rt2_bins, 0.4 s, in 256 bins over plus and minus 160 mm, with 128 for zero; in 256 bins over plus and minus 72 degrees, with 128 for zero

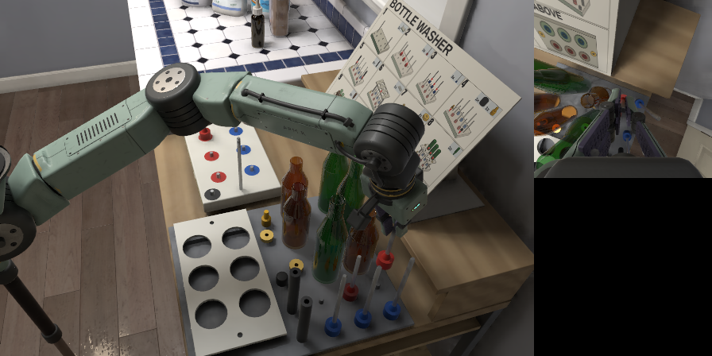R 872 -169 1000, 33 12 -94, 35 -94 1, 7. Base. Camera 526 -566 1582, 20 68 -70, 96 -27 1

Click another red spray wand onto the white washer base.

0 117 149 212 122 125 127 255 128 128 128
